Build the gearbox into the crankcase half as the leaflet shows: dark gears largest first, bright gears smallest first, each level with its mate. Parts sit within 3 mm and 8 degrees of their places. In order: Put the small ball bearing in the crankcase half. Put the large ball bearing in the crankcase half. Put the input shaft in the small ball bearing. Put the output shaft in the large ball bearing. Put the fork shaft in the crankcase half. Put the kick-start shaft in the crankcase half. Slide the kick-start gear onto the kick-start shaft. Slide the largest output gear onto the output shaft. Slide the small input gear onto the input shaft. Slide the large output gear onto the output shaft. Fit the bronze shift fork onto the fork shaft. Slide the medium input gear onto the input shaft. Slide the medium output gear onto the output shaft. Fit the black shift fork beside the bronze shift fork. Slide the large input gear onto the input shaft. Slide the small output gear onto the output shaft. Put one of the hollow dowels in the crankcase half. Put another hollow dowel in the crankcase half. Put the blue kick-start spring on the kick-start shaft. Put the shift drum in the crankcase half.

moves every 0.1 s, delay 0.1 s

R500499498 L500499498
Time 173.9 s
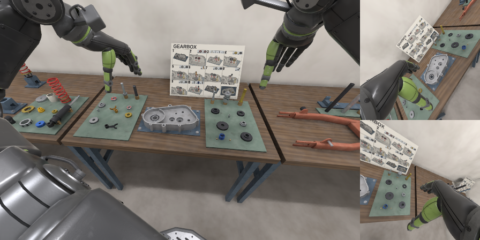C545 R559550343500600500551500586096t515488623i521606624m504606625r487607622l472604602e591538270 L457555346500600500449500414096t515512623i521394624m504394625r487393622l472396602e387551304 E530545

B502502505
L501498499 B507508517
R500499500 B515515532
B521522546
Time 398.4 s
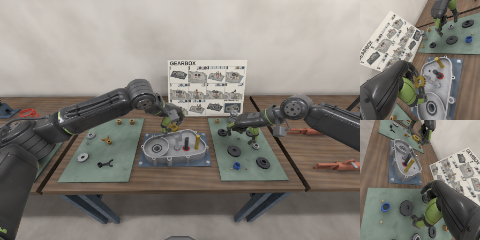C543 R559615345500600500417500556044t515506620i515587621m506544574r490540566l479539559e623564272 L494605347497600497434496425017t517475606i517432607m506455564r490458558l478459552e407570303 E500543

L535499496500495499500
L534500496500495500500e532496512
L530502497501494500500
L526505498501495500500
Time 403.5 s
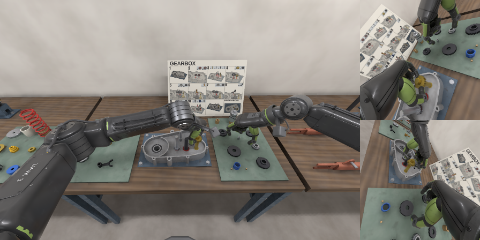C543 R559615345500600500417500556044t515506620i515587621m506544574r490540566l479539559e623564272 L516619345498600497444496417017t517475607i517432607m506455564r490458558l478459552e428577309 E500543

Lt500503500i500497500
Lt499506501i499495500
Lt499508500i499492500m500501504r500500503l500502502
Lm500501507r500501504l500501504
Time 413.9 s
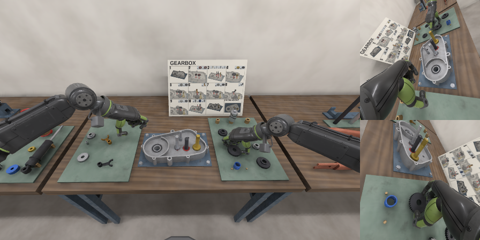C543 R559635345503600498417504556031t515516611i515578611m506545563r490543556l478542551e621571274 L454608346500600500414500448030t516484607i516423608m506457574r490460566l479461559e382571280 E500543

hold
hold
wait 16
R499494500499502499500
R499488500499504497500
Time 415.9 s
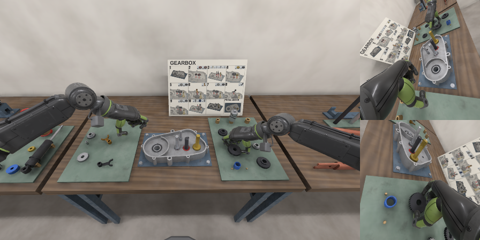C543 R559634345503600498417504556031t516515611i515578611m506545563r490543556l478542551e621570275 L454608346500600500414500448030t516484607i516423608m506457574r490460566l479461559e382571280 E500543

R498482499498505496500
R498478498497506495500
R497476498497507495500
R495476498497508495500
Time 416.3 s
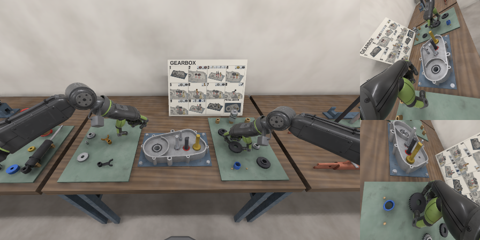C543 R559628345508599494422510562031t516516610i515578611m506545563r490543556l478542551e621567276 L454608346500600500414500448030t516484607i516423608m506457574r490460566l479461559e382571280 E500543

R491478499498508497500
R487479500500508499500
R486480500500509500500
R484480500500509500500
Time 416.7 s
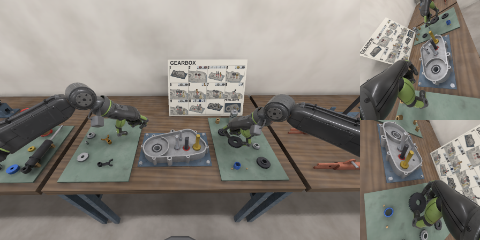C543 R555619345512599490431515570031t516516610i515578611m506545563r490543556l478542551e620564279 L454608346500600500414500448030t516484607i516423608m506457574r490460566l479461559e382571280 E500543

R484481500500509500500
R485481501500509500500
R485482500500509500500
R484484500500509500500e491491512
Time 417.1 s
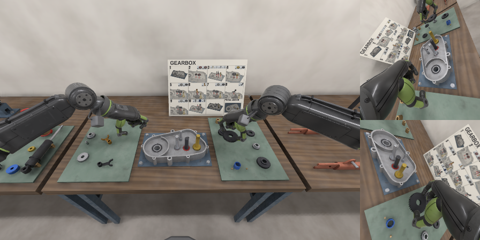C543 R549611345510599489441515580031t516516610i515578611m506545563r490543556l478542551e617561283 L454608346500600500414500448030t516484607i516423608m506457574r490460566l479461559e382571280 E500543

R481488500500508500500
R479492500500508500500
R478497499500507500500
R477499499500507500500
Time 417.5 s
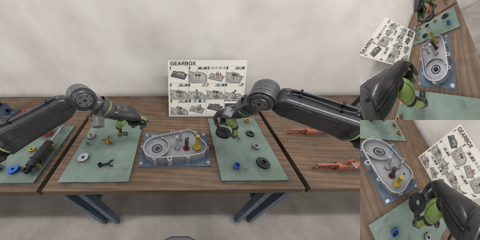C543 R540607345509599487452515587031t516516610i515578611m506545563r490543556l478542551e612559289 L454608346500600500414500448030t516484607i516423608m506457574r490460566l479461559e382571280 E500543

R477500499500507500500
R476499500501507500500
R477498500501507500500
R477498500500507500500
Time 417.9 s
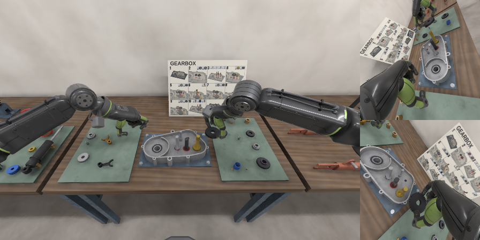C543 R530607345507599487462515591031t516516610i515578611m506545563r490543556l478542551e605560295 L454608346500600500414500448030t516484607i516423608m506457574r490460566l479461559e382571280 E500543

R477498500500507500500e479496516
R477498500500508500500 Le501499502
R478498499500508500500
R477497499501507500500 L500497500500500500500
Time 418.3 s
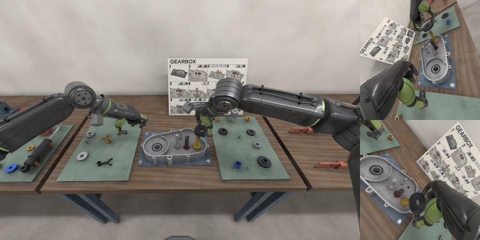C543 R522606344506599485473516595031t516516610i515578611m506545563r490543556l478542551e598557301 L456608345500600500414500449030t516484607i516423608m506457574r490460566l479461559e384570280 E500543

R478502498500507500500
R480501500500507500500 L501499499
R484505499500505500500
R489509498500503500500
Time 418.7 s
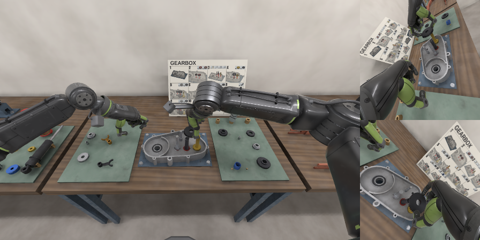C543 R510607346504599485484515597031t516516610i515578611m506545563r490543556l478542551e586557307 L454608346500600500414500449030t516484607i516423608m506457574r490460566l479461559e382570280 E500543

R495511498t499505499i501497500
R500510498
R501508499
R501505499
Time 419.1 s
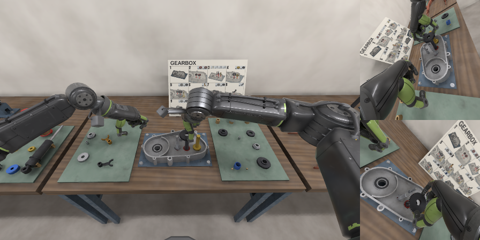C543 R507611345504599485486516598031t515516610i516578611m506545563r490543556l478542551e583560308 L454608346500600500414500449030t516484607i516423608m506457574r490460566l479461559e382570280 E500543

R501502499
hold
hold
hold
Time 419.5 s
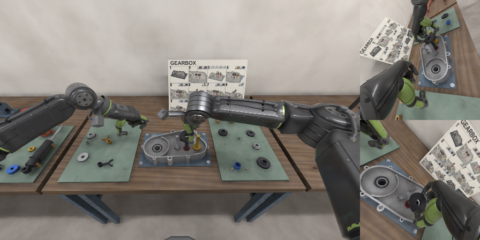C543 R507613345504599485486515598031t515516610i516578611m506545563r490543556l478542551e583561308 L454608346500600500414500449030t516484607i516423608m506457574r490460566l479461559e382570280 E500543

hold
R501498499
R502498499
hold
R502498499
hold
Rt501504499i500496499
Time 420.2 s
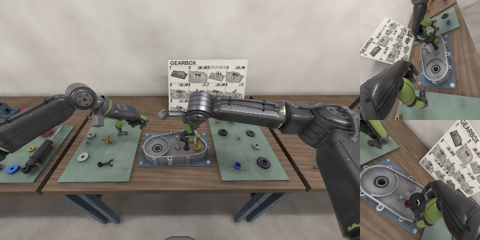C543 R507613345504599485486515598031t515516610i516578611m506545563r490543556l478542551e584561308 L454608346500600500414500449030t516484607i516423608m506457574r490460566l479461559e382570280 E500543

hold
hold
hold
hold
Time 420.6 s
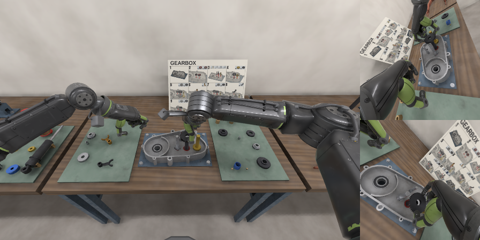C543 R507613345504599485486515598031t515516610i515578611m506545563r490543556l478542551e584561308 L454608346500600500414500449030t516484607i516423608m506457574r490460566l479461559e382570280 E500543

hold
R501499499501500501500
R501500499502500501500
R501501498502500501500
R500501498502500501500
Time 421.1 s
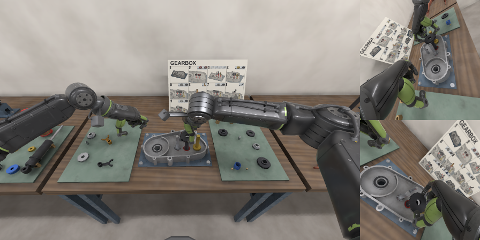C543 R507614345503599487486514598031t515516610i515578611m506545563r490543556l478542551e584561308 L454608346500600500414500449030t516484607i516423608m506457574r490460566l479461559e382570280 E500543

hold
R501500499
R501500499
hold
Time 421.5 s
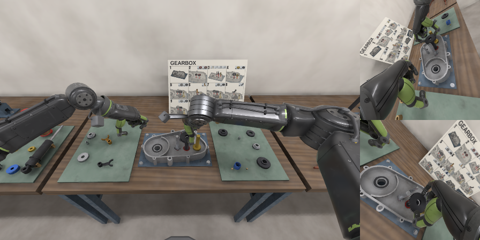C543 R507614345503599488486512598031t515516610i515578611m506545563r490543556l478542551e585562308 L454608346500600500414500449030t516484607i516423608m506457574r490460566l479461559e382570280 E500543

hold
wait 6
R500499499
R500500499
R501501499
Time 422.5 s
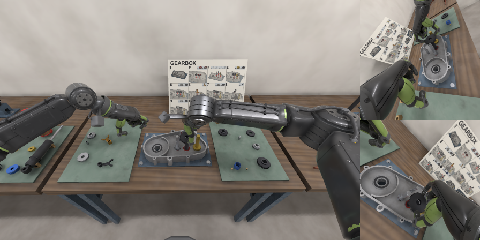C543 R507615345503599488486512598031t515516610i515578611m506545563r490543556l478542551e585562308 L454608346500600500414500449030t516484607i516423608m506457574r490460566l479461559e382570280 E500543

R501501499
R501501499
R501501499
hold
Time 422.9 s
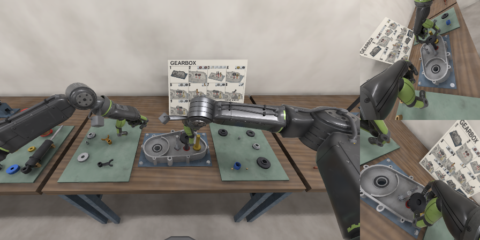C543 R507616345503599488486512598031t515516610i515578611m506545563r490543556l478542551e585563308 L454608346500600500414500449030t516484607i516423608m506457574r490460566l479461559e382570280 E500543

R501499499
hold
hold
R501499499
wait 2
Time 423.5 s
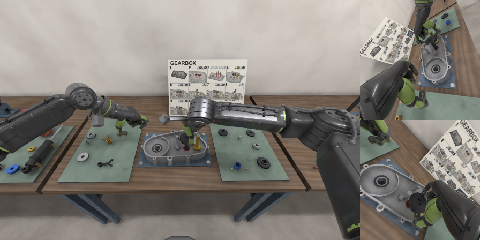C543 R507616345503599488486512598031t515516610i515578611m506545563r490543556l478542551e585563308 L454608346500600500414500449030t516484607i516423608m506457574r490460566l479461559e382570280 E500543

R501498499
hold
R501499499
R501501499
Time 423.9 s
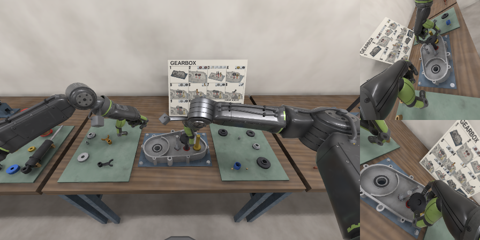C543 R507616345503599488486512598031t515516610i515578611m506545563r490543556l478542551e585563308 L454608346500600500414500449030t516484607i516423608m506457574r490460566l479461559e382570280 E500543

R501503499
R501504499
R501504499
R501503499
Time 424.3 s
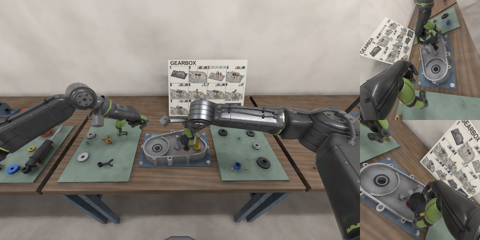C543 R507618345502599488486512598031t515516610i515578611m506545563r490543556l478542551e585564307 L454608346500600500414500449030t516484607i516423608m506457574r490460566l479461559e382570280 E500543

R501502499
R501502499
R501501499t500502499i500498499
Rt500501500i500499500
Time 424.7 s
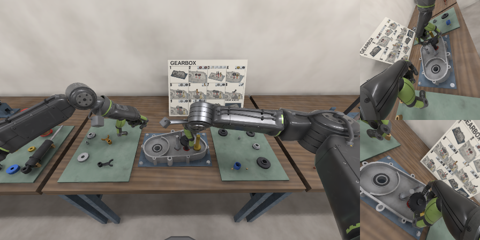C543 R507620345503599488486512598030t515516610i516578611m506545563r490543556l478542551e585565307 L454608346500600500414500449030t516484607i516423608m506457574r490460566l479461559e382570280 E500543

Rt500495505i500506507m500499502r500499502l500499501
Rt500491509i500509509m500498506r500498504l501498503
Rt500492507i500507506m500498507r501497505l501498506
Rm500499507r500499506l500500504
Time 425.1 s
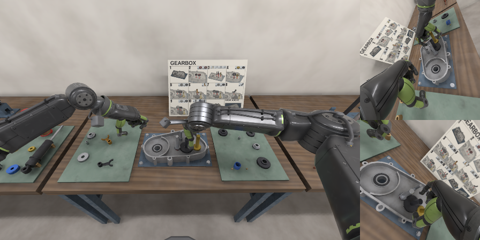C543 R507620345502599488486512598038t516511617i515584618m506543567r490541559l478540553e585565307 L454608346500600500414500449030t516484607i516423608m506457574r490460566l479461559e382570280 E500543

Rt499498501m500500505l500500502
Ri500501500m500501504r500501503l500500502
Rt500499500r500500502
Rr500500502l500500502
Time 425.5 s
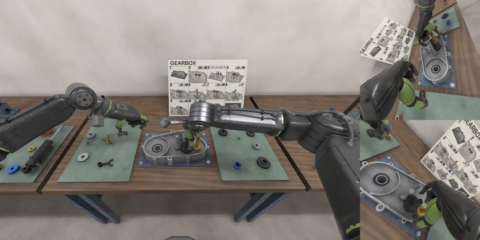C543 R507620345502599488486512598042t515508619i515586619m506544573r490541564l478540557e585565307 L454608346500600500414500449030t516484607i516423608m506457574r490460566l479461559e382570280 E500543

hold
Rr500499501
Rl501499501
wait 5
R501490499
R501480498
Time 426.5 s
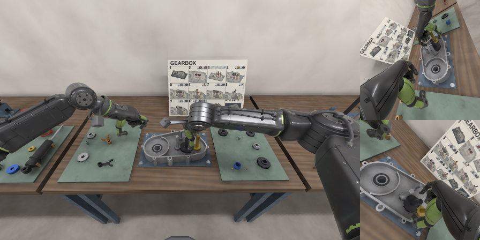C543 R507619345503599488486512598043t515507619i515586619m506544574r490540566l479539560e585565307 L454608346500600500414500449030t516484607i516423608m506457574r490460566l479461559e382570280 E500543

R502470498
R504464499
R512470500501498500500
R522480501501495501500t500502497i500497496
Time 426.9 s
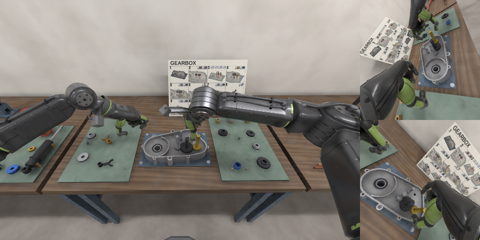C543 R508606345502599489485512598043t515507619i515586619m506544574r490540566l479539560e586560308 L454608346500600500414500449030t516484607i516423608m506457574r490460566l479461559e382570280 E500543

R533489501501492501500t500503500i500497500e532494483
R539496501501491501500t500506500i500494500m500500498r500501498l500500498
R540500501502491501500t500503494i500496493m500500501r500501500l500500501
R540501502502491500500t500502492i500498492m500500501r500500501l500500501
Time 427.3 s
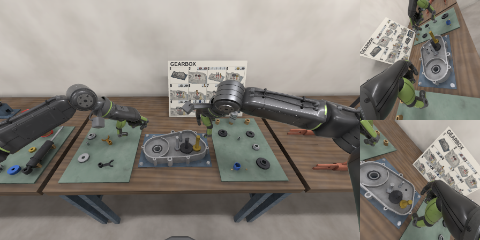C543 R526602345502600491475510596035t515512618i515581618m506544573r490540565l479539559e601556299 L457607346500600500414500449030t516484607i516423608m506457574r490460566l479461559e384568281 E500543

R539499503501491500500t500501493i500500493l500500501
R538501503501491501500t500503494i500497496
R539506503501493501500t501504496i501496497
R539511502501494500500t501504498i501496499
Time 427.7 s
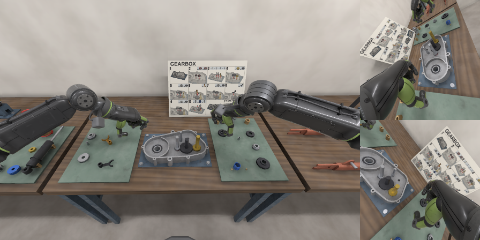C543 R543603347503600493462507592030t516515608i516577608m506544574r490540566l479539560e614558287 L456607346500600500414500449030t516484607i516423608m506457574r490460566l479461559e384568281 E500543

R538514501501495500500t500504500i500499500
R538515501501496501500t500503499i500497499m500500499r500500499l500500499
R539514502501496501500t500502500i500498500m500499500l501500500
R538513503501495500500i500498500
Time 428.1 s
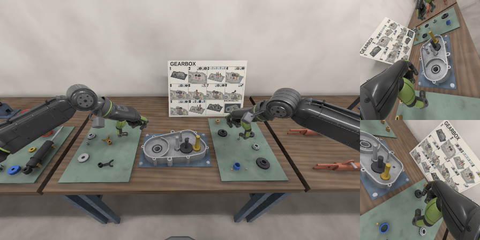C543 R560609348502600495455506589024t516520606i516574607m506544574r490540566l479539559e623560276 L456607346500600500414500449030t516484607i516423608m506457574r490460566l479461559e384568281 E500543

R537514503501495500500l500500501
R536515501501496500500t500501499i500498499m500500499l500500499
R536516500501496500500i500501500m500501500l499500500
R536517501501496500500l500501500
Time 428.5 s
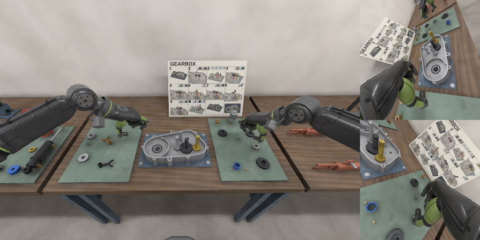C543 R576616349503600496449504586022t516521606i517572607m506543574r490540566l479539559e627561267 L456607346500600500414500449030t516484607i516423608m506457574r490460566l479461559e384568281 E500543

R529522500500497500500r500500501l500500501
R520528499500498500500l501500500
R511527499
R506522500e499503502
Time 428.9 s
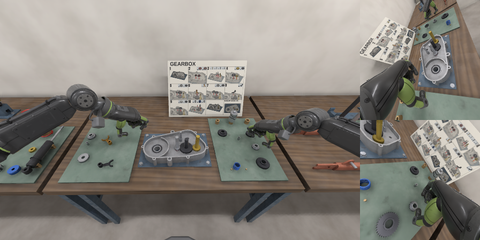C543 R588627349502600496445504584023t516521606i517574607m506544574r490540566l479539560e629564263 L456607346500600500414500449030t516484607i516423608m506457574r490460566l479461559e384568281 E500543

R503516500
R501510500
R500505499
hold
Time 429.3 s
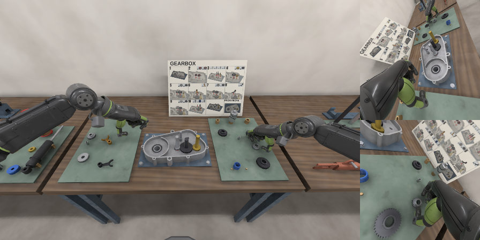C543 R586636351502600497444504583023t516521606i517574607m506544574r490540566l479539560e626567266 L454608346500600500414500449030t516484607i516423608m506457574r490460566l479461559e382570281 E500543

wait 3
R499499500
R498499500
hold
R499498499
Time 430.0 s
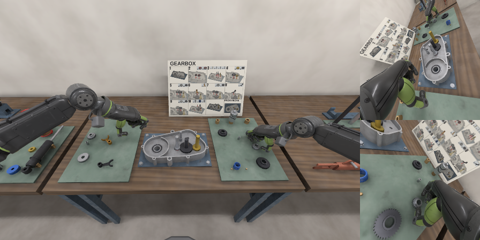C543 R586636351502600497445504583023t516521606i517574607m506544574r490540566l479539560e626567266 L454608346500600500414500449030t516484607i516423608m506457574r490460566l479461559e382570281 E500543

hold
hold
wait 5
R499504498
R499508498
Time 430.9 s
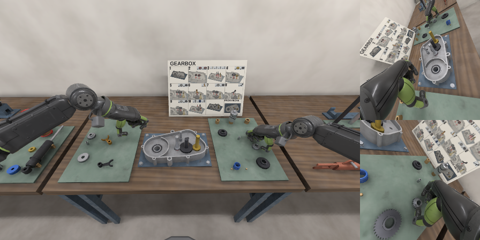C543 R586636351502600497445504583023t516521606i517574607m506544574r490540566l479539560e626567266 L454608346500600500414500449030t516484607i516423608m506457574r490460566l479461559e382570281 E500543

R500508498
R500505499
R500503499
R500501499
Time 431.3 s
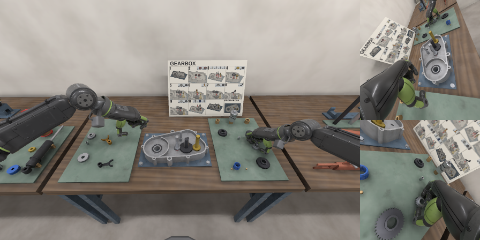C543 R586639351502600497444504583023t516521606i517574607m506544574r490540566l479539560e626568266 L454608346500600500414500449030t516484607i516423608m506457574r490460566l479461559e382570281 E500543

R500501499i500500501
Rt501504501i500496501
Ri500496501
Rt501504500i501495500
Ri500495501
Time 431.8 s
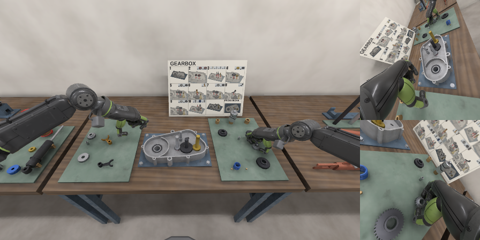C543 R586639351502600497444504583019t517524607i517571607m506544574r490540566l479539560e626568266 L454608346500600500414500449030t516484607i516423608m506457574r490460566l479461559e382570281 E500543

Rt500502500i500496501
Rt500502500i500496501
Rt500498500i500499500
Rt500501499i500498499m500500498r500500498l500500499
Rt500502499i500497499m500500497r500500497l500500497
Rt500504499i500496499m500500497r500500497
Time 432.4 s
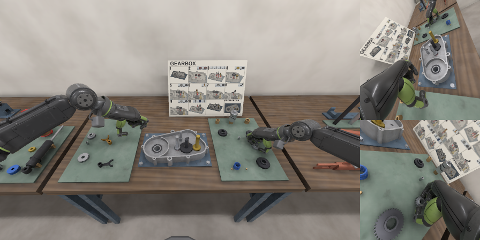C543 R586639351502600497445504583015t517525606i517566607m506544574r490540566l479539559e626568266 L454608346500600500414500449030t516484607i516423608m506457574r490460566l479461559e382570281 E500543

Rm500500497r500500497l501500497
Ri501496499m500500497r500500497
R500497499m500500497r500500497l500500498
R499494499m500500497r500500497l500500498
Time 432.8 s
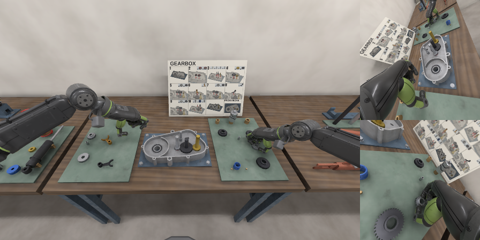C543 R586639351502600497445504583013t517527606i517566607m506544570r490540562l479539556e626568266 L454608346500600500414500449030t516484607i516423608m506457574r490460566l479461559e382570281 E500543

R499491500m500500497l500501498
R500490500
R500489499m500500498r500501499l500501499
R499489498
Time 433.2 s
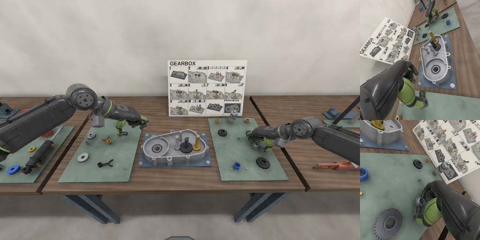C543 R586637351502600497445504583013t517527606i518566608m506544566r490540559l479540553e626568266 L454608346500600500414500449030t516484607i516423608m506457574r490460566l479461559e382570281 E500543

R499492498
Rr499501499l500501499
hold
hold
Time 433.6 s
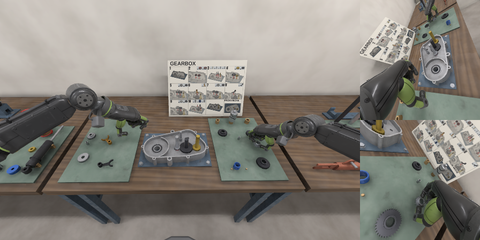C543 R586634351502600497445504583013t517527606i518566608m506544565r490541558l478541552e627567265 L454608346500600500414500449030t516484607i516423608m506457574r490460566l479461559e382570281 E500543

hold
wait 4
R498491500
R496482500
R495471500
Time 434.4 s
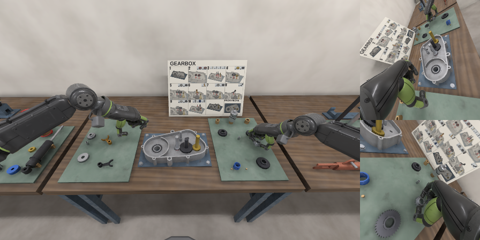C543 R585632351502600497444504583013t517527606i518566607m506544565r490541558l478542552e626566265 L454608346500600500414500449030t516484607i516423608m506457574r490460566l479461559e382570281 E500543

R492466499
R485468497
R477475495
R471482495
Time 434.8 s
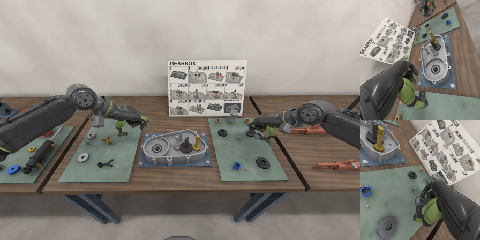C543 R580619350503600497445504583013t517527606i518566607m506544565r490541558l478542552e627563265 L454608346500600500414500449030t516484607i516423608m506457574r490460566l479461559e382570281 E500543

R467486496t501502499r500501499e496495512
R464487496
R464485495
R462484496
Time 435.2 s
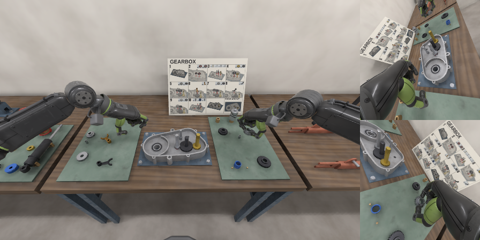C543 R568612347503600497445504583013t518527606i518566607m506544565r490542557l478542552e627560268 L456607345500600500414500449030t516484607i516423608m506457574r490460566l479461559e384571281 E500543

R462487497
R462488497
R463488496
R463491497
